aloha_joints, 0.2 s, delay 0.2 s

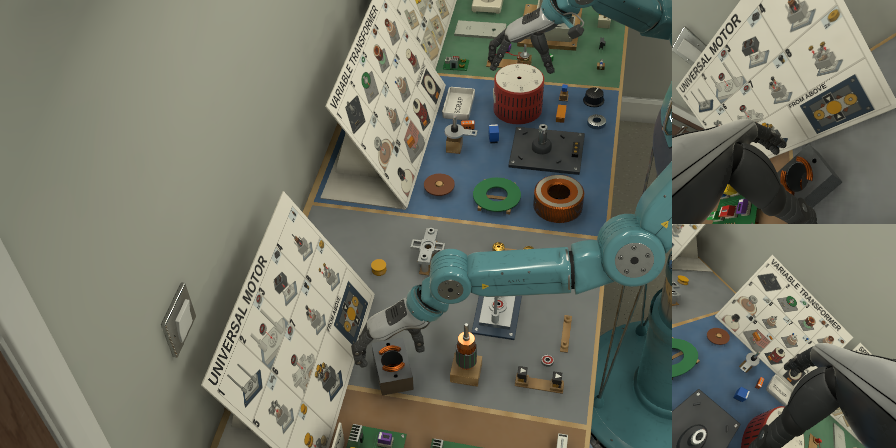R joints 9 18 -15 125 7 -91 22, 419 -209 1048, 0 0 -100, 100 0 0, 96, tips 15 -12 123, 21 106 124, 4 106 125. L joints 30 27 -5 56 16 -50 17, 552 470 922, 0 0 -100, -91 -41 0, 88, tips 15 3 125, 23 -100 125, 6 -100 125. Torso joints 487. Base. Camera 262 1402 2280, 25 -65 -72, -96 -26 -10
[0.516, 0.478, -0.092, 0.985, 0.284, -0.871, 0.305, 0.91, 0.015, 0.003, 0.125, 0.023, -0.100, 0.125, 0.006, -0.100, 0.125, 0.152, 0.308, -0.257, 2.181, 0.127, -1.595, 0.381, 1.00, 0.015, -0.012, 0.123, 0.021, 0.106, 0.124, 0.004, 0.106, 0.125, 0.487, 0.000, 0.000, 0.000]

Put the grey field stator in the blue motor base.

[0.552, 0.446, -0.105, 0.825, 0.281, -0.741, 0.277, 0.85, 0.014, 0.002, 0.124, 0.023, -0.096, 0.125, 0.006, -0.096, 0.125, 0.151, 0.308, -0.257, 2.182, 0.127, -1.595, 0.381, 1.00, 0.015, -0.012, 0.123, 0.021, 0.106, 0.124, 0.004, 0.106, 0.125, 0.487, 0.000, 0.000, 0.000]
